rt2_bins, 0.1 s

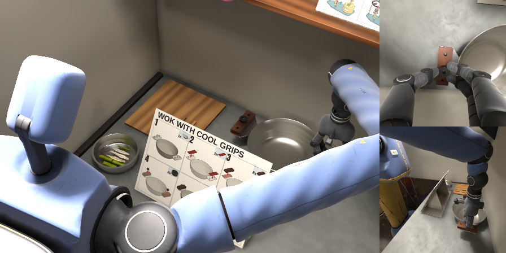R 812 -467 130, 0 0 -100, 13 99 0, 17, tips 0 -20 177, 15 19 178, -15 20 178. Base. Camera -450 -597 1549, 61 31 -73, 44 -90 -1

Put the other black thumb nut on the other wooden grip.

0 128 128 127 128 128 128 251 128 128 128 128 128 128 128 128 128 128 128 128
